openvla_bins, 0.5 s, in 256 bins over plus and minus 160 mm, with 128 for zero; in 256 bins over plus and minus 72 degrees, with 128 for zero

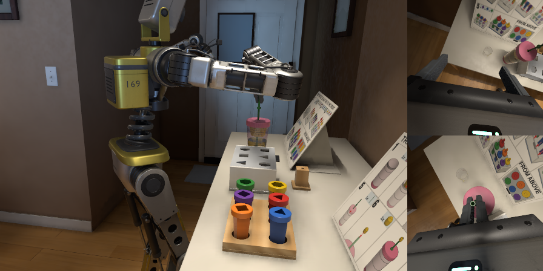R 230 -148 1299, 23 70 68, 88 14 -45, 7. L 93 -294 1537, 63 76 17, -7 27 -96, 110. Base. Camera 1274, 1 -96 -27

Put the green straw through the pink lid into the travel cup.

128 161 138 128 128 128 0 128 128 128 128 128 128 255 128 128 128
